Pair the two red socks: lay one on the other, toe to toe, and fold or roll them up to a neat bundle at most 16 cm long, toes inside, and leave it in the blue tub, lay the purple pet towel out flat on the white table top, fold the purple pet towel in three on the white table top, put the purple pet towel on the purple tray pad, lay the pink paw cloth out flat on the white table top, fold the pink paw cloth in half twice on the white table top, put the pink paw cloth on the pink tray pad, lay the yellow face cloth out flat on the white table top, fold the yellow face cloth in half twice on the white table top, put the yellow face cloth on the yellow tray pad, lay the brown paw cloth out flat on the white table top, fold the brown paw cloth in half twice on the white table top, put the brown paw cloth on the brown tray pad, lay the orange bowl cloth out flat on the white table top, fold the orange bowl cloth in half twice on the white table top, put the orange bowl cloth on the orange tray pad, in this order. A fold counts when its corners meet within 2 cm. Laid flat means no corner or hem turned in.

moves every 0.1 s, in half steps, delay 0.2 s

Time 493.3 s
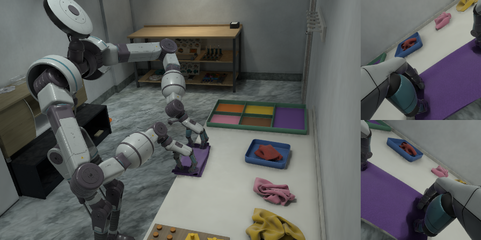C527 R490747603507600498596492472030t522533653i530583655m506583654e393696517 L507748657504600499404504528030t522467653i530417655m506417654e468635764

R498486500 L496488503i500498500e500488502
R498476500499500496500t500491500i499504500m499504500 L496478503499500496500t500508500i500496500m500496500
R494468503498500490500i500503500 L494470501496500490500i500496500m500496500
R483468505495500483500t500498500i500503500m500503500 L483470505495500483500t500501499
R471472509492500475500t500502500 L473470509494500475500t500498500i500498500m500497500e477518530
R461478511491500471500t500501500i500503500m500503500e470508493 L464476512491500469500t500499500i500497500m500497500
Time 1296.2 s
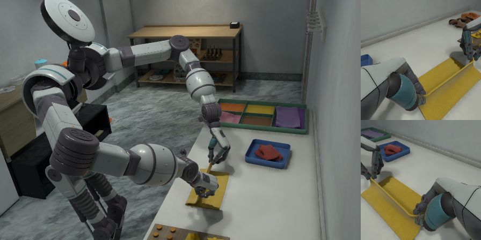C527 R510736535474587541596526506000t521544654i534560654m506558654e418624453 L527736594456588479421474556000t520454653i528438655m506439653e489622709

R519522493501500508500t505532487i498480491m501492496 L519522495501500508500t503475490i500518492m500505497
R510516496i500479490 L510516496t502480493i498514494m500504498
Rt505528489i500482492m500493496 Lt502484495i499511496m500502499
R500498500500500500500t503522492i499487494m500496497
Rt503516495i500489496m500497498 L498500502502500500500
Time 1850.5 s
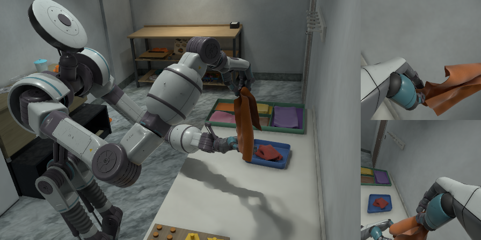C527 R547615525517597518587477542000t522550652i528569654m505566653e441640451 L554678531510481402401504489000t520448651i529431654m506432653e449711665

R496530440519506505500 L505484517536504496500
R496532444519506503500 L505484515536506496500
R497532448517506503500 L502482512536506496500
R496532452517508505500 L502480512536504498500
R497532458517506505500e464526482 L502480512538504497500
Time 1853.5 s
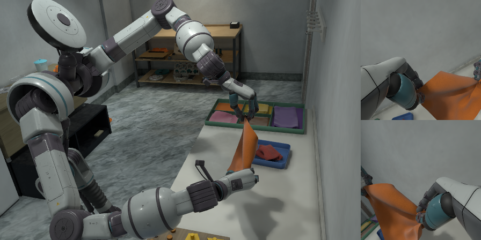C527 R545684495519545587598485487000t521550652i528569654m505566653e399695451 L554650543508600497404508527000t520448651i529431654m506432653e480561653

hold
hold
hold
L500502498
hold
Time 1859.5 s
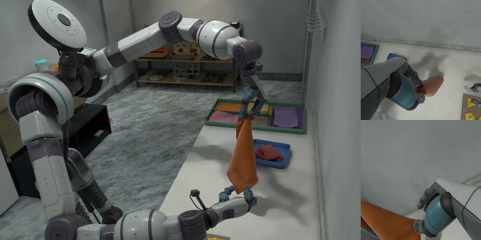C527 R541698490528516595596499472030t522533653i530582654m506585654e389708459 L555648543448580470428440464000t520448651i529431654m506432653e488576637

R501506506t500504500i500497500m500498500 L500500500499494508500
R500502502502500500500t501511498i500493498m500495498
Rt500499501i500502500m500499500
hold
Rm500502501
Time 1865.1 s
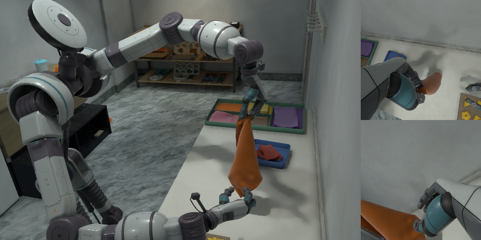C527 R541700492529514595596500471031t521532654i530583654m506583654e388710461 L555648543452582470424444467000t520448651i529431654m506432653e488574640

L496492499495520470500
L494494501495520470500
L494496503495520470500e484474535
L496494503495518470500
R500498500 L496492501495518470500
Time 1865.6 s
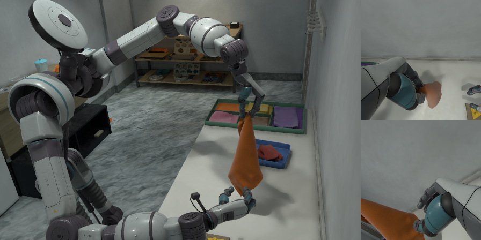C527 R541700492528514595596500471031t521532654i530583654m506583654e388710461 L555647543470592474407465485000t520448651i529431654m506432653e484568650

L494504501497520472500
L496500503497520470500
L498492502495520470500e483478531
L496498503495520472500
L494498503495520472500
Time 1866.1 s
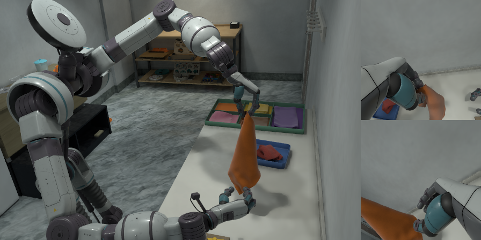C527 R541700492529514595596500471031t521532654i530583654m506583654e388710461 L555645544491596475400492503000t520448651i529431654m506432653e480563658

L494492501495520470500
L497498505495520470500e499516541
L496502503495520470500e509540549
Re497498496 L499500504495520470500
L499496504495520470500e504536544
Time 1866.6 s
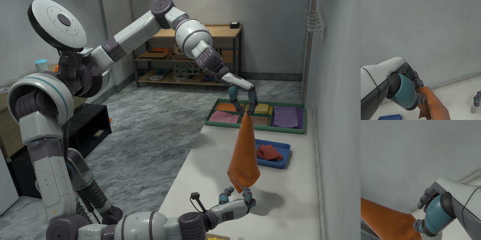C527 R541700492528514595596500471031t521532654i530583654m506583654e388710461 L555645544510595472403516519000t520448651i529431654m506432653e478563665

L496490503495520470500
L493510505495520472500
L497506505495520472500
L501500504495520470500
L499502504495520472500e506560544
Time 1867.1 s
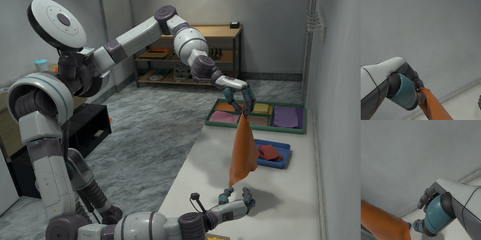C527 R541700492529514595596500471031t521532654i530583654m506583654e388710461 L554644545531588464418543537000t520448651i529431654m506432653e480576679

L499504504495520472500
L498502502495520470500
L499498504493518473500e499568541
L499502506494518477500
L501502504495514481500
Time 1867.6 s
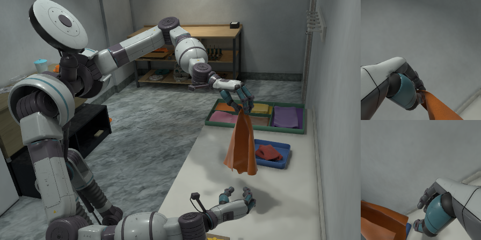C527 R541700492529514595596500471031t521532654i530583654m506583654e388710460 L554643545545577455439564548000t520448651i529431654m506432653e481592690

L501508504497510484500
hold
L502500500
L500502498498502500500
hold
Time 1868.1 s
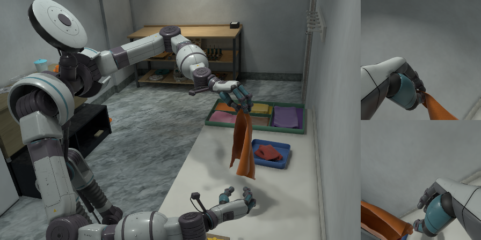C527 R541700492529514595596500471031t521532654i530583654m506583654e388710461 L555643546550571450451571551000t520448651i529431654m506432653e481601694

hold
hold
hold
L500500500
hold
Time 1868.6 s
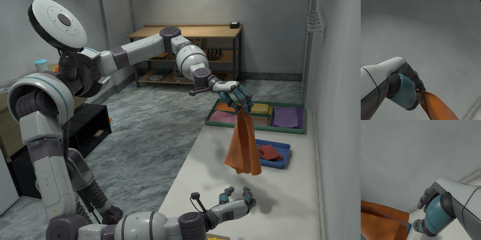C527 R541700492529514595596500471031t521532654i530583654m506583654e388710461 L555643545549570449451571551000t520448651i529431654m506432653e481602694

hold
hold
hold
hold
hold
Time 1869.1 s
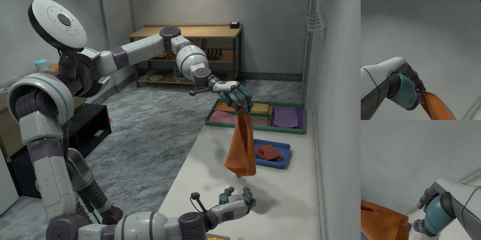C527 R541700492529514595596500471031t521532654i530583654m506583654e388710461 L555643545549570449451571551000t520448651i529431654m506432653e481602694

hold
hold
hold
hold
hold
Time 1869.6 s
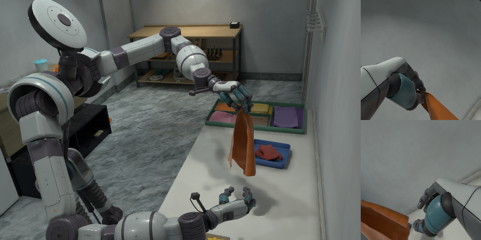C527 R541700492529514595596500471031t521532654i530583654m506583654e388710461 L555643545549570449451571551000t520448651i529431654m506432653e481602694

hold
hold
hold
hold
hold
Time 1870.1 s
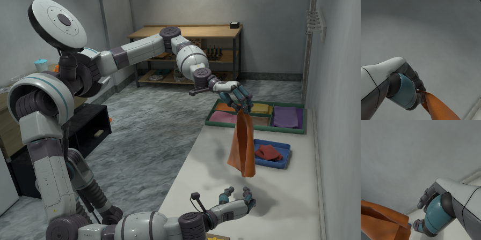C527 R541700492529514595596500471031t521532654i530583654m506583654e388710461 L555643545549570449451571551000t520448651i529431654m506432653e481602694

hold
hold
hold
hold
hold
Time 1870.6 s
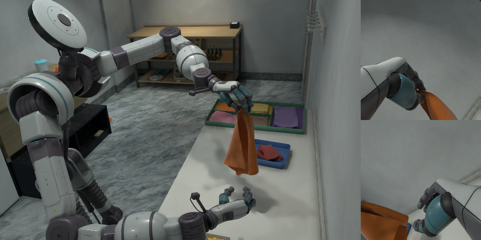C527 R541700492529514595596500471031t521532654i530583654m506583654e388710461 L555643545549570449451571551000t520448651i529431654m506432653e481602694

hold
hold
hold
hold
hold
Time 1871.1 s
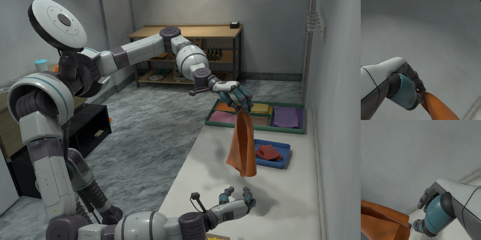C527 R541700492529514595596500471031t521532654i530583654m506583654e388710461 L555643545549570449451571551000t520448651i529431654m506432653e481602694

hold
hold
hold
hold
hold
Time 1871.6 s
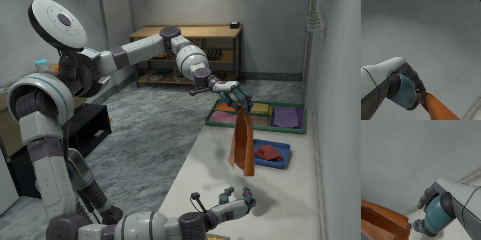C527 R541700492529514595596500471031t521532654i530583654m506583654e388710461 L555643545549570449451571551000t520448651i529431654m506432653e481602694

hold
hold
hold
hold
hold
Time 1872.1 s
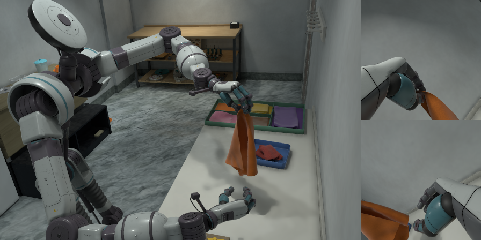C527 R541700492529514595596500471031t521532654i530583654m506583654e388710461 L555643545549570449451571551000t520448651i529431654m506432653e481602694

hold
hold
hold
hold
hold
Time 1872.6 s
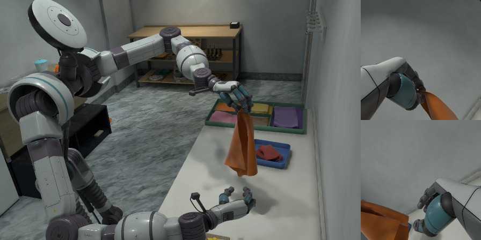C527 R541700492529514595596500471031t521532654i530583654m506583654e388710461 L555643545549570449451571551000t520448651i529431654m506432653e481602694

hold
hold
hold
hold
hold
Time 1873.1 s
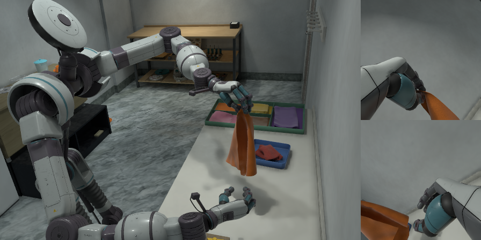C527 R541700492529514595596500471031t521532654i530583654m506583654e388710461 L555643545549570449451571551000t520448651i529431654m506432653e481602694

hold
hold
hold
hold
hold
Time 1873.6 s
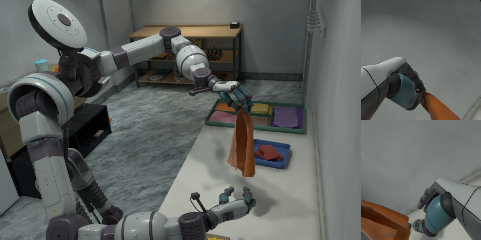C527 R541700492529514595596500471031t521532654i530583654m506583654e388710461 L555643545549570449451571551000t520448651i529431654m506432653e481602694

hold
hold
hold
hold
hold
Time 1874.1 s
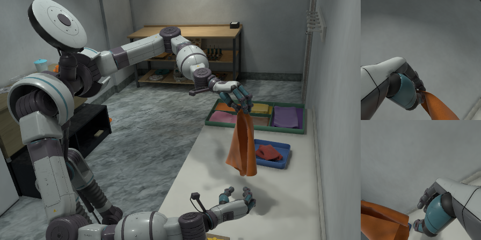C527 R541700492529514595596500471031t521532654i530583654m506583654e388710461 L555643545549570449451571551000t520448651i529431654m506432653e481602694

hold
hold
hold
hold
hold
hold
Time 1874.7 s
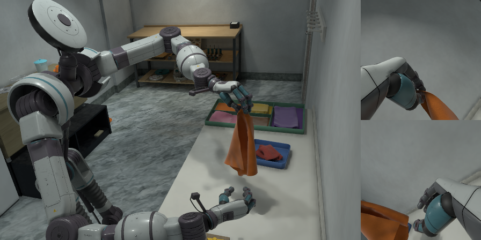C527 R541700492529514595596500471031t521532654i530583654m506583654e388710461 L555643545549570449451571551000t520448651i529431654m506432653e481602694

hold
hold
hold
hold
hold
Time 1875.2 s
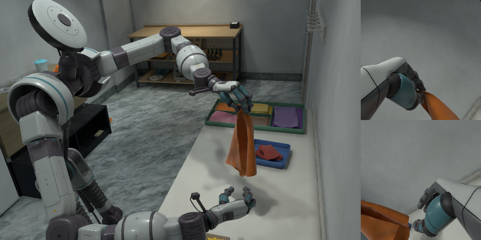C527 R541700492529514595596500471031t521532654i530583654m506583654e388710461 L555643545549570449451571551000t520448651i529431654m506432653e481602694

hold
hold
hold
hold
hold
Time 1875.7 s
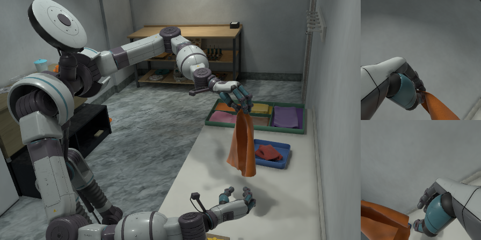C527 R541700492529514595596500471031t521532654i530583654m506583654e388710461 L555643545549570449451571551000t520448651i529431654m506432653e481602694

hold
hold
hold
hold
hold
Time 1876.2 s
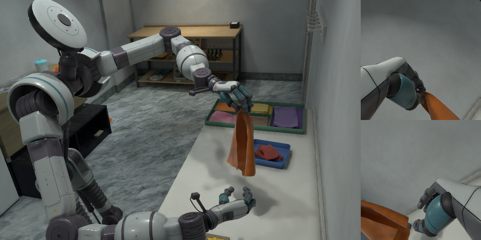C527 R541700492529514595596500471031t521532654i530583654m506583654e388710461 L555643545549570449451571551000t520448651i529431654m506432653e481602694

hold
hold
hold
hold
hold
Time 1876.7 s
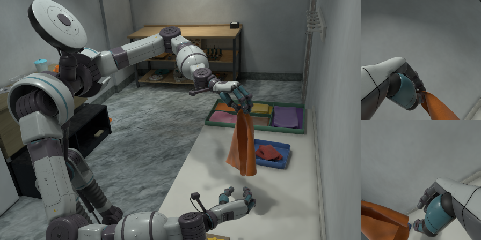C527 R541700492529514595596500471031t521532654i530583654m506583654e388710461 L555643545549570449451571551000t520448651i529431654m506432653e481602694

hold
hold
hold
hold
hold
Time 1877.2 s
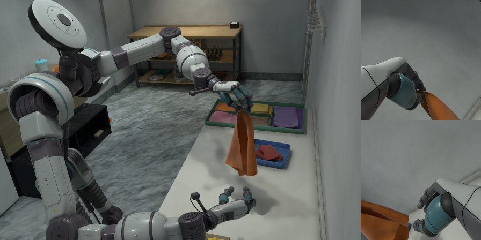C527 R541700492529514595596500471031t521532654i530583654m506583654e388710461 L555643545549570449451571551000t520448651i529431654m506432653e481602694

hold
R507496503498498500500
R516490507498494500500i500501500m500501500
R527486514498488500500
R530486519498484500500t500499500
R532482521496482501500m500501500
